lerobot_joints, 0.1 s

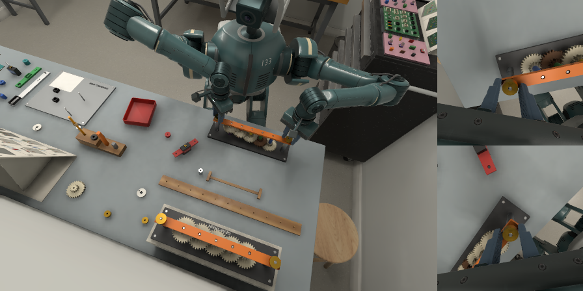R joints 146 31 -119 136 -51 64 140, 264 -103 104, 0 0 -100, -84 -54 0, 29. L joints 110 50 -91 125 -72 94 -148, 347 169 105, 0 0 -100, -69 -72 0, 31. Torso joints 256. Base. Camera 791 -119 785, -50 3 -86, -3 100 5
{"right_j1.pos": 145.7, "right_j2.pos": 31.2, "right_j3.pos": -119.4, "right_j4.pos": 135.6, "right_j5.pos": -51.2, "right_j6.pos": 63.8, "right_j7.pos": 140.0, "right_grip.pos": 26, "left_j1.pos": 109.7, "left_j2.pos": 49.7, "left_j3.pos": -90.8, "left_j4.pos": 124.5, "left_j5.pos": -71.6, "left_j6.pos": 94.5, "left_j7.pos": -148.3, "left_grip.pos": 29, "t1.pos": 256.0, "forward.pos": 0.0, "left.pos": 0.0, "turn_left.pos": 0.0}

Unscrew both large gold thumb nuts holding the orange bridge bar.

{"right_j1.pos": 146.8, "right_j2.pos": 30.7, "right_j3.pos": -120.4, "right_j4.pos": 135.5, "right_j5.pos": -50.5, "right_j6.pos": 63.0, "right_j7.pos": 145.3, "right_grip.pos": 0, "left_j1.pos": 110.4, "left_j2.pos": 49.7, "left_j3.pos": -91.6, "left_j4.pos": 124.5, "left_j5.pos": -71.4, "left_j6.pos": 94.0, "left_j7.pos": -154.9, "left_grip.pos": 0, "t1.pos": 255.9, "forward.pos": -0.1, "left.pos": -0.1, "turn_left.pos": 0.0}
